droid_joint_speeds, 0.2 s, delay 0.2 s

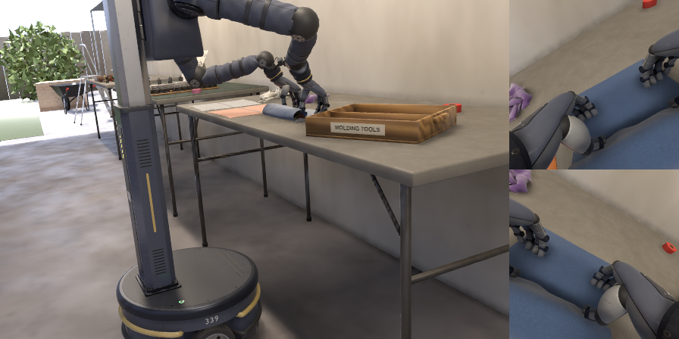R joints 67 37 -101 101 35 -55 91, 520 -88 819, -11 21 -97, 99 -2 -12, 41, tips 15 19 124, 21 75 125, 4 76 124, -12 77 121, -28 78 110. L joints 28 21 -46 98 20 -74 51, 523 59 820, -12 -20 -97, -99 2 12, 42, tips 15 -19 124, 21 -75 125, 4 -77 124, -12 -77 121, -28 -78 109. Torso joints 737. Base. Camera -417 -1678 1086, 39 89 -25, 91 -42 -8

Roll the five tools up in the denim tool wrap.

[0.00, -0.01, 0.00, 0.00, -0.03, -0.02, 0.01, 0.38, -0.002, -0.016, 0.000, 0.000, 0.012, 0.000, 0.000, 0.009, -0.002, -0.001, 0.014, -0.003, 0.000, 0.014, -0.005, -0.01, 0.00, 0.01, -0.01, 0.00, 0.06, 0.00, 0.37, 0.000, 0.017, 0.000, 0.000, -0.006, 0.000, -0.004, -0.013, 0.002, 0.000, -0.010, 0.001, 0.005, -0.009, 0.000, 0.000, 0.000, 0.000, 0.00]
